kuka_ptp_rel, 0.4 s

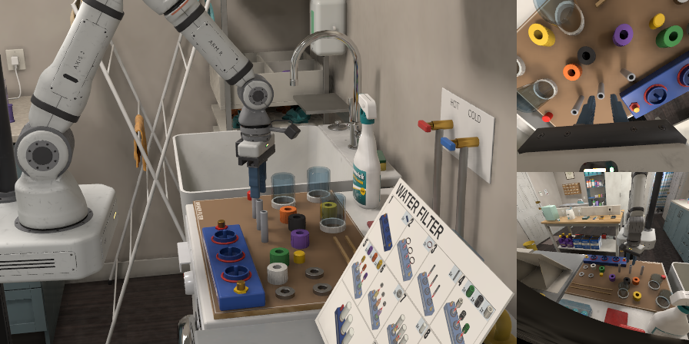R joints -7 23 119 0 39 30, 505 53 110, 0 -1 -100, -39 -92 1, 27. Torso joints 525. Base. Camera 450 -1549 708, 3 94 -33, 100 -5 -3

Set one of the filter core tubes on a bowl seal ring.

PTP_REL {A1 -0.30, A2 0.21, A3 -0.02, A4 0.00, A5 -0.19, A6 0.29}
